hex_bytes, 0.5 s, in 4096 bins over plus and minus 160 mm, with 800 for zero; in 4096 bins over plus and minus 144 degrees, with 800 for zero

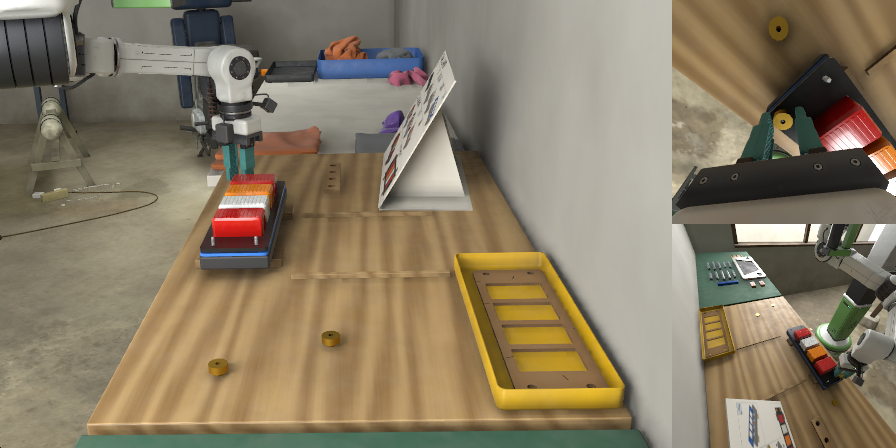R -210 458 1551, 0 100 0, 81 0 -58, 32. Base. Camera 533, -1 35 94, 100 3 0

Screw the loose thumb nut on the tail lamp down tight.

8077FD8047FF7FD593A96800800800
